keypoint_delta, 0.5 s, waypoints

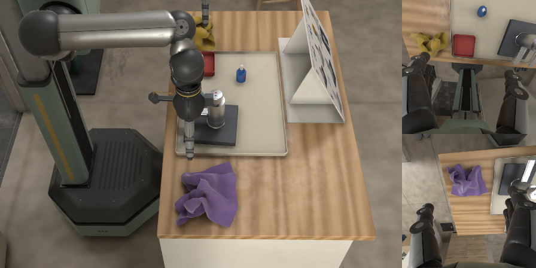R -46 987 758, 0 100 0, 2 0 100, 126, tips 0 -75 145, 23 74 147, 0 74 147, -23 74 147. L -6 1000 1267, 0 100 0, -2 0 -100, 126, tips 0 76 145, 23 -74 147, 0 -74 147, -23 -74 147. Base. Camera 1301, -2 80 60, 100 2 0

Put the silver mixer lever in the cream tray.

R499498505501500500501500500 L499500505501499500501500500 B502474475
